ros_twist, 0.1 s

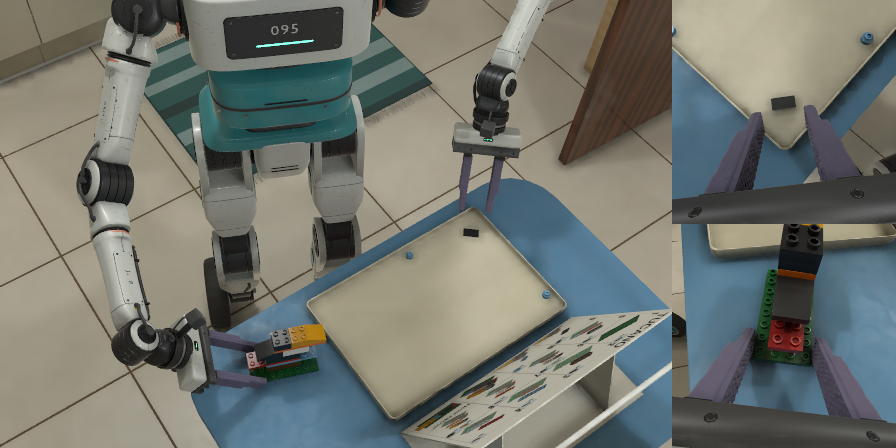R 549 -124 17, -5 73 -68, 100 7 0, 62. L 288 365 64, 45 -13 -88, -28 -96 0, 44. Base. Camera 1241 -133 1462, -56 12 -82, 18 98 3

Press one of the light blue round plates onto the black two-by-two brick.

right_twist: {linear: {x: 0.000, y: 0.000, z: 0.000}, angular: {x: 0.00, y: 0.00, z: 0.00}}
right_gripper: {position: 0.052}
left_twist: {linear: {x: 0.059, y: -0.011, z: -0.024}, angular: {x: 0.00, y: 0.00, z: 0.00}}
left_gripper: {position: 0.044}
cmd_vel: {linear: {x: 0.000, y: 0.000}, angular: {z: 0.00}}
